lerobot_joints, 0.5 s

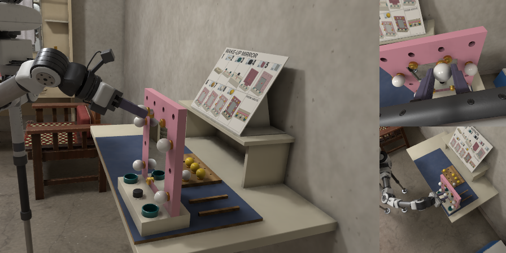R joints 86 86 -59 72 -62 70 -45, 765 -405 302, 79 40 -46, 47 -88 5, 32. Torso joints 549. Base. Camera 909 -1170 501, -2 96 -28, 100 4 7
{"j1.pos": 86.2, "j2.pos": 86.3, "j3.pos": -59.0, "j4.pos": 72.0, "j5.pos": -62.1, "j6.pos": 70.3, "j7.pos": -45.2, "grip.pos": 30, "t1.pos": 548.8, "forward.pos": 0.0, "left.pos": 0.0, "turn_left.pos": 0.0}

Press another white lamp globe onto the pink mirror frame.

{"j1.pos": 84.3, "j2.pos": 85.9, "j3.pos": -58.8, "j4.pos": 70.1, "j5.pos": -61.3, "j6.pos": 69.2, "j7.pos": -43.3, "grip.pos": 22, "t1.pos": 548.8, "forward.pos": 0.0, "left.pos": -0.1, "turn_left.pos": 0.0}
